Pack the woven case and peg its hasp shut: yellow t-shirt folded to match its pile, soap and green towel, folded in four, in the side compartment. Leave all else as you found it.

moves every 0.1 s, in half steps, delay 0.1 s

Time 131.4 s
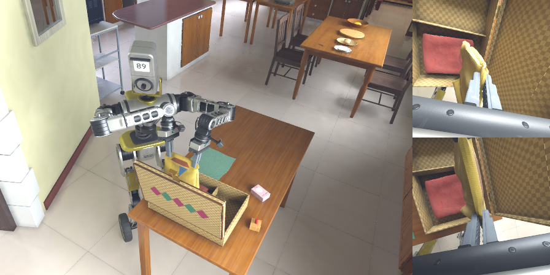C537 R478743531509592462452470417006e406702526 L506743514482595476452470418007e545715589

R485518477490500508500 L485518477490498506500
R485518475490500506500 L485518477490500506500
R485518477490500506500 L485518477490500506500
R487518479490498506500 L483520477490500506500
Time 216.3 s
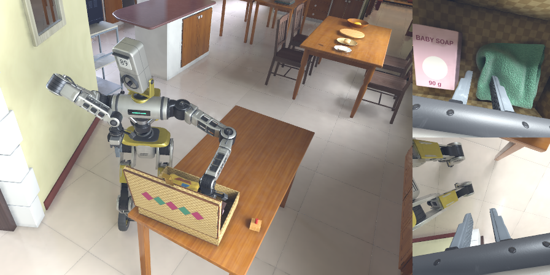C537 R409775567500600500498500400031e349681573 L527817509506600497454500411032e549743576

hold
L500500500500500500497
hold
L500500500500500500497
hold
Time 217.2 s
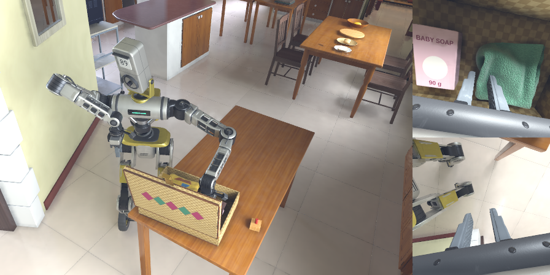C537 R409775567500600500498500400031e349681573 L527817509506600497454500411023e549743576

L500500500500500500497
hold
L500500500500500500497
hold
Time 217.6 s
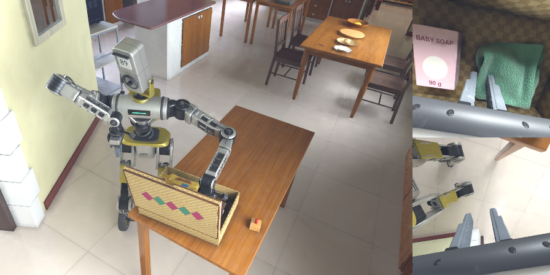C537 R409775567500600500498500400031e349681573 L527817509506600497454500411017e549743576

L500500500500500500497
hold
L500500500500500500497
hold
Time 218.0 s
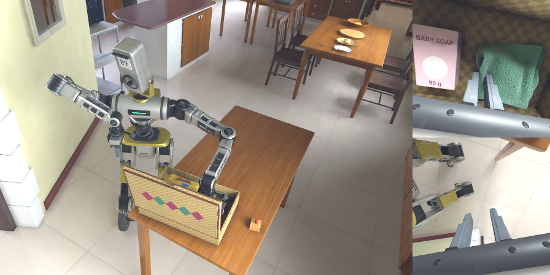C537 R409775567500600500498500400031e349681573 L527817509506600497454500411011e549743576

L500500500500500500497
hold
hold
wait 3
L500482494
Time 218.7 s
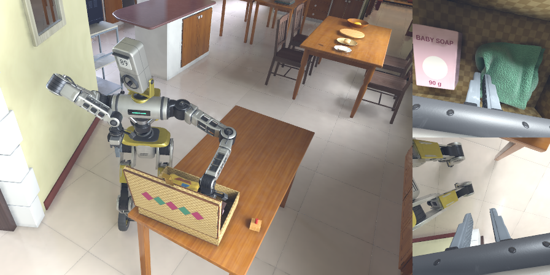C537 R409775567500600500498500400031e349681573 L527817509506600497454500411006e549743576

L502462490498500502500
L501452488496500502500
L500452490496500502500
L500452490496500502500
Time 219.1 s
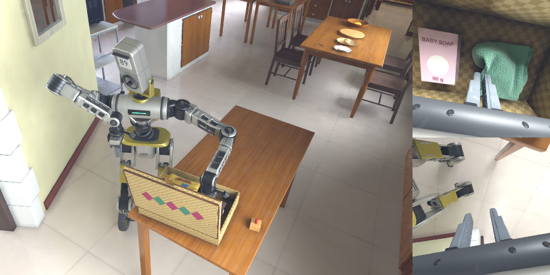C537 R409775567500600500498500400031e349681573 L527810508505600495454498411006e550741577

L500454492496500502500
L500454490496500504500
L500454490496500504500
L502448494
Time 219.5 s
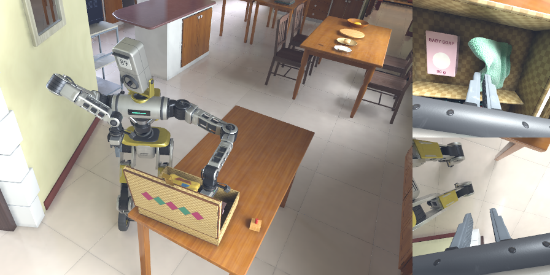C537 R409775567500600500498500400031e349681573 L527800505503600492454494412006e551738578

L504438498498500504506
L506434504496500504500e509476512
L506432506496500504500e509474512
L506430504498500504500
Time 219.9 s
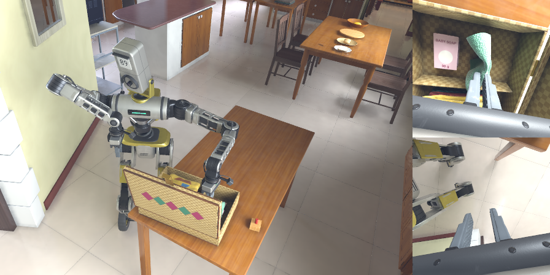C537 R409775567500600500498500400031e349681573 L528787505500599489454490412006e552734579

L504430502498502504500
L504432502498502504500
L506434506498500504500
L517446525498500504500
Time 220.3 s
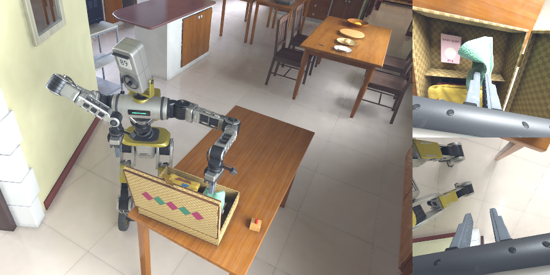C537 R409775567500600500498500400031e349681573 L529772506497599487453487412006e553730581

L528458545500502504500
L532462557500504504500
L529462559500504504500
L528464557500504504500
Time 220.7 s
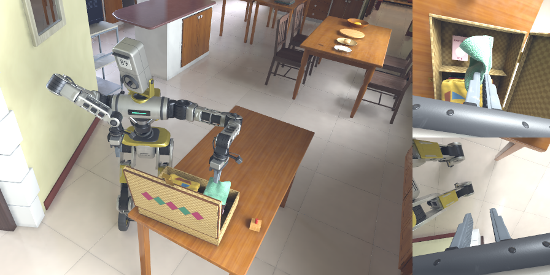C537 R410775567500600500498500400031e349681573 L534761514494599486453485413006e556728588

L530468555500504504500
L531480561
L533494567
L537500570500500500500
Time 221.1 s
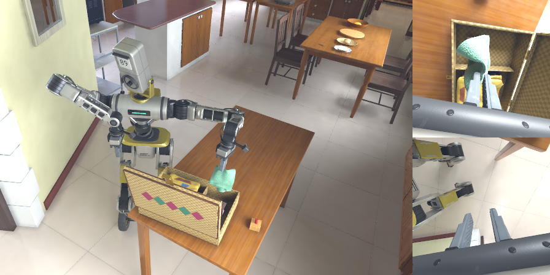C537 R409775567500600500498500400031e349681573 L541755527491599485451483414006e560729600

L539500570
L535502570
L533506567
L535504570
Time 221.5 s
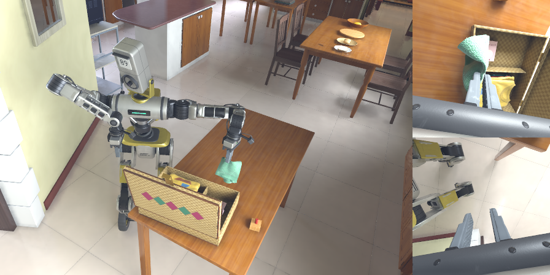C537 R410775567500600500498500400031e349681573 L549755542491598485451482415006e562731616

Re502500500 L537502572e493518566
L535502572
L531502563
L518502539
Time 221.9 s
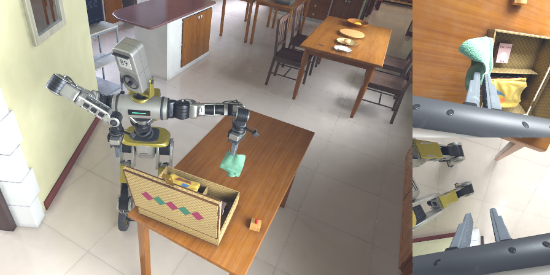C537 R410775567500600500498500400031e349681573 L557756558491598485451482415006e561734631

hold
L500500500
hold
hold
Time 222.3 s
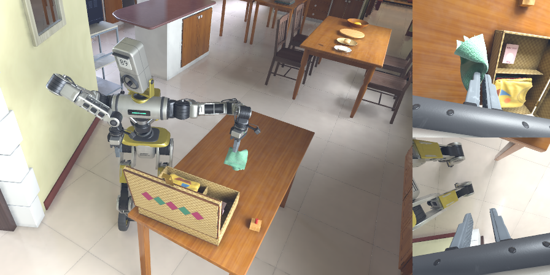C537 R409775567500600500498500400031e349681573 L559756563491599485451483415006e560735635

hold
hold
hold
hold
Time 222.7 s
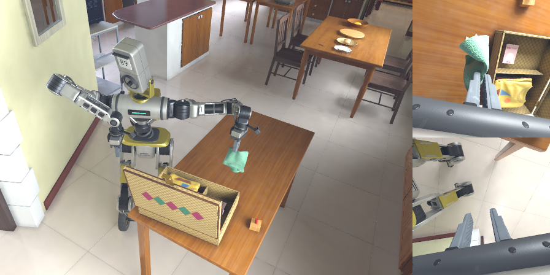C537 R409775567500600500498500400031e349681573 L559756563491599485451483414006e560735635

hold
hold
hold
hold
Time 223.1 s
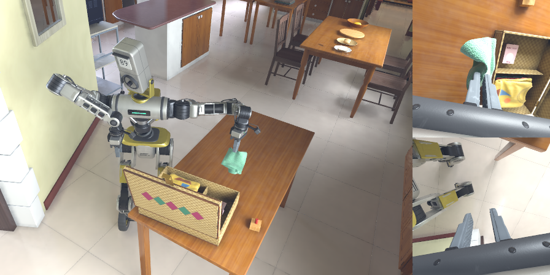C537 R409775567500600500498500400031e349681573 L559756563491599485451483414006e560735635

hold
hold
hold
hold
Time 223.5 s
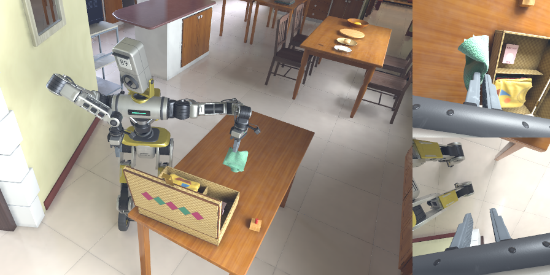C537 R409775567500600500498500400031e349681573 L559756563491599485451483414006e560735635

hold
hold
hold
hold
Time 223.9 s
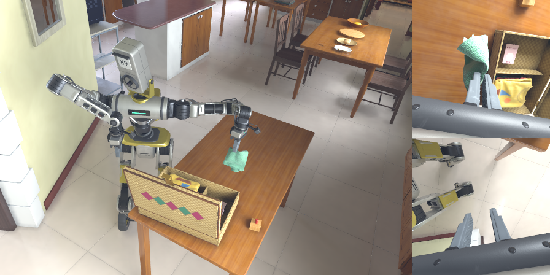C537 R409775567500600500498500400031e349681573 L559756563491599485451483414006e560735635

hold
hold
hold
hold
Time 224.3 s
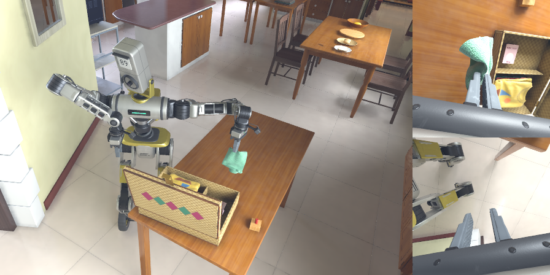C537 R409775567500600500498500400031e349681573 L559756563491599485451483414006e560735635

hold
hold
hold
hold
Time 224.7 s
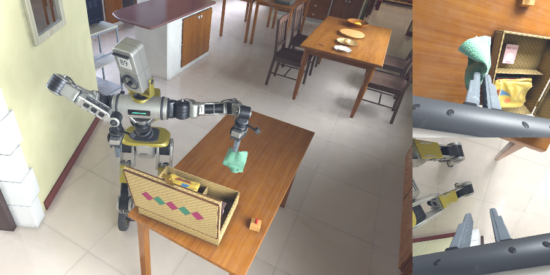C537 R409775567500600500498500400031e349681573 L559756563491599485451483414006e560735635

hold
hold
hold
hold
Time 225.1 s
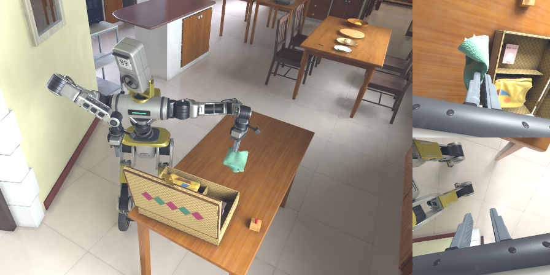C537 R409775567500600500498500400031e349681573 L559756563491599485451483414006e560735635

hold
hold
hold
hold
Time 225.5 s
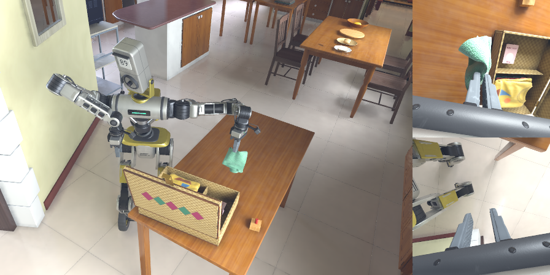C537 R409775567500600500498500400031e349681573 L559756563491599485451483414006e560735635

hold
hold
hold
hold
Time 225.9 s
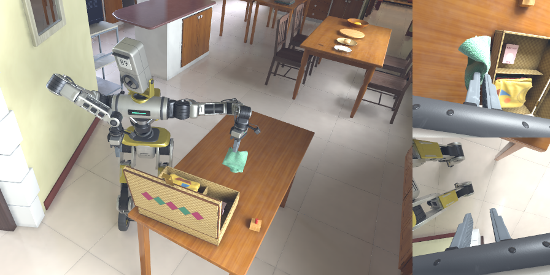C537 R409775567500600500498500400031e349681573 L559756563491599485451483414006e560735635

hold
hold
hold
hold
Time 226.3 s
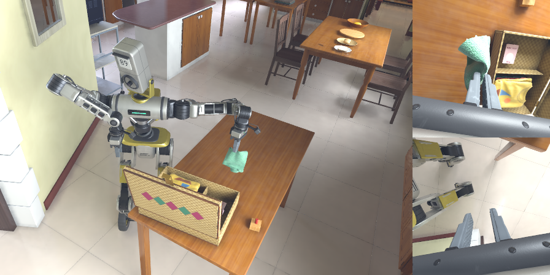C537 R409775567500600500498500400031e349681573 L559756563491599485451483414006e560735635

hold
hold
hold
hold
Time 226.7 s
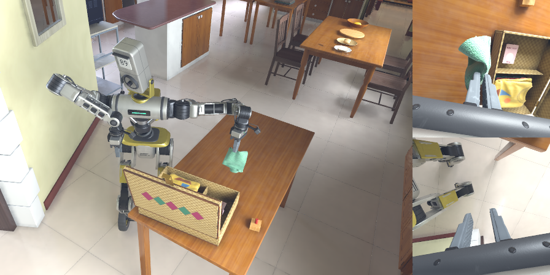C537 R409775567500600500498500400031e349681573 L559756563491599485451483414006e560735635

L500504500
L504526504498500502500e495488526
L506550510496500502500e488486544
L507560512494500504500e484498543
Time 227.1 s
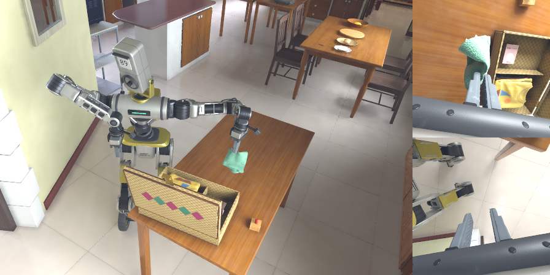C537 R409775567500600500498500400031e349681573 L559758563491598485451482415006e560734637

L508560508494500504500e487506533
L506562510494500502500e487504531
L503562512494500502500e485506533
L505562512494500502500e487508529
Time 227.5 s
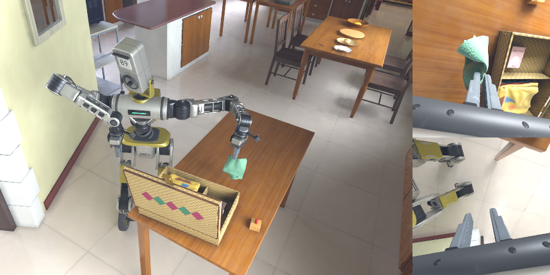C537 R410775567500600500498500400031e349681573 L561772565489597481451478415006e557734645

L506560510496500504500e489506524
L511546521498500502500e487510527
L519528531496500502500e483508533
L518522537496500502500
